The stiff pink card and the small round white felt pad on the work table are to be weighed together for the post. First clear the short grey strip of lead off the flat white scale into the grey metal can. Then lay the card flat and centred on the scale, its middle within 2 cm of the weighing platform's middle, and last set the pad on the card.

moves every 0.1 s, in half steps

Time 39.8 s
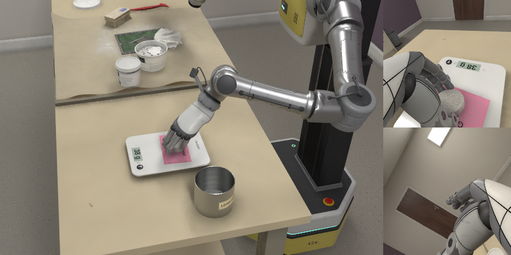C538 R471654631468489406406498533104t509490633i525612635m507613635r489613631e496645750 L489722520469593521556500583040t514479634i526424635m506422635r489453560e605684511

Lt499495499i500502499m500503499
Lt500501500i500501500m500501500
Li500499500m500499500
hold
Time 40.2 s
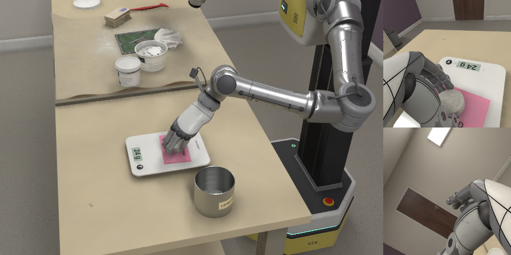C538 R471654631468490406406498533104t509490633i525612635m507613635r489613631e496646750 L489722520469593521556500583043t513481634i526424635m507422635r489453560e605684511

Lt500499500i500498500m500498500
L501498502t500501500
Lt499504500i500494500m500495500
Lt499508500i500490500m500492500r500502505
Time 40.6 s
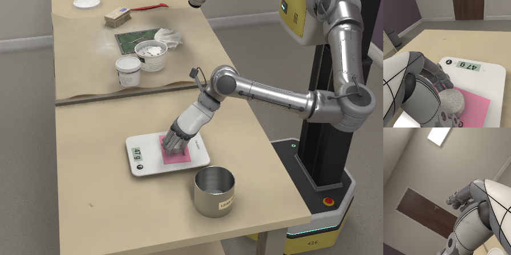C538 R471654631468490406406498533104t509490633i525612635m507613635r489613631e496646750 L489722520469593521556500583047t513483634i526421635m507419636r489453560e605684511

Lt498510500i500488500m500490500
Lt499507500i500490500m500492500r500501506
Lt500503500r500501506
Li500498500r500501505
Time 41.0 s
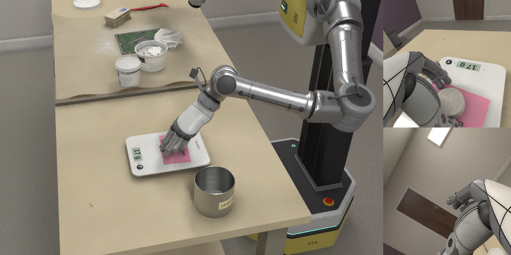C538 R471654631468490406406498533104t509490633i525612635m507613635r489613631e496646750 L489722520469593521556500583068t512491634i526408635m507408636r489455567e605684511

L506488501r500502504
L510474497r500501502
L520452493
L531430491
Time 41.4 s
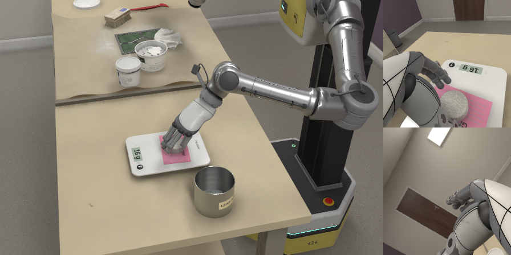C538 R471654631468490406406498533104t509490633i525612635m507613635r489613631e496646750 L491717519469593521556500583068t512491634i526407635m507408636r489457571e607681510

L548418493e536450488
L564416501e551440488
L574418508e560432492
L579420510e566424497
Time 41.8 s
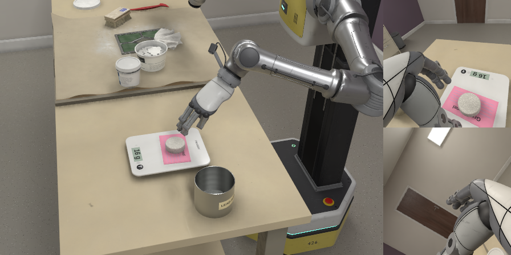C538 R471654631468489406406498533104t509490633i525612635m507613635r489613631e496646750 L504699518469593521556500583068t512491634i526407635m507408636r489457571e618667507

L570432509e560434502
L554448509
L535468506
L515486503
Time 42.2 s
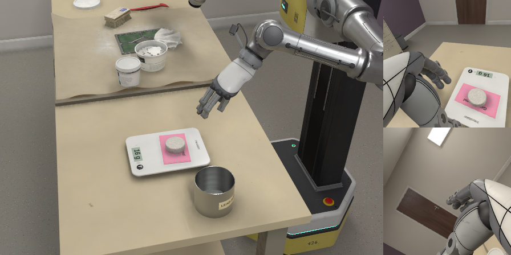C538 R471654631468489406406498533104t509490633i525612635m507613635r489613631e496645750 L515688519469593521556500583068t512491634i526407635m507408636r489457571e629656508

L505496504
hold
hold
hold
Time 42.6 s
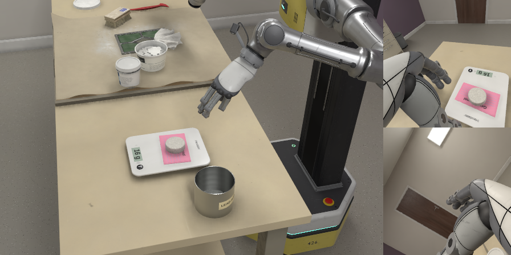C538 R471654631468490406406498533104t509490633i525612635m507613635r489613631e496645750 L516688519469593521556500583068t512491634i526407635m507408636r489457571e629656508

hold
L504496502
hold
hold
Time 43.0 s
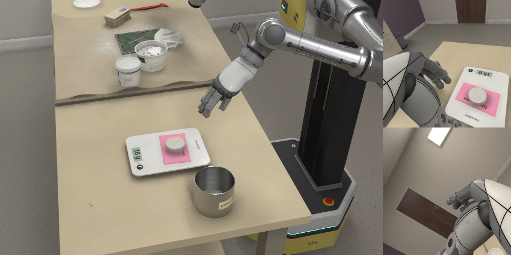C538 R471654631468490406406498533104t509490633i525612635m507613635r489613631e496645750 L516688519469593521556500583068t512491634i526407635m507408636r489457571e630655508

L502498503
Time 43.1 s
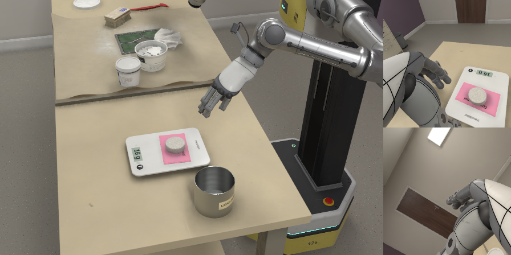C538 R471654631468490406406498533104t509490633i525612635m507613635r489613631e496645750 L516688519469593521556500583068t512491634i526407635m507408636r489457571e630655508

done
